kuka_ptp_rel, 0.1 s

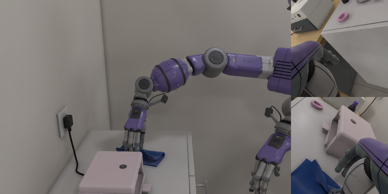R joints -36 138 27 40 0 51 110, 685 -419 846, 7 4 -100, 84 53 8, 34, tips 15 22 124, 21 71 125, 4 71 125, -12 72 122. L joints 88 8 -47 108 18 -112 53, 548 -15 848, 0 0 -100, -100 0 0, 96, tips 15 12 123, 21 -106 124, 4 -106 125, -13 -107 122. Torso joints 277. Camera 1283 388 1354, -59 -75 -30, -78 63 -4

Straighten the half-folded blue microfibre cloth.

R: PTP_REL {A1 0.94, A2 -1.04, A3 0.52, A4 0.98, A5 0.32, A6 -0.32, A7 -0.73}
R: GRIP(37.2)
R: SET_index({index_x 0.0, index_y 1.4, index_z 0.0})
R: SET_middle({middle_x 0.0, middle_y 1.7, middle_z 0.0})
R: SET_ring({ring_x 0.0, ring_y 1.4, ring_z 0.0})
L: PTP_REL {A1 0.00, A2 0.02, A3 0.02, A4 -0.05, A5 0.01, A6 0.05, A7 -0.02}
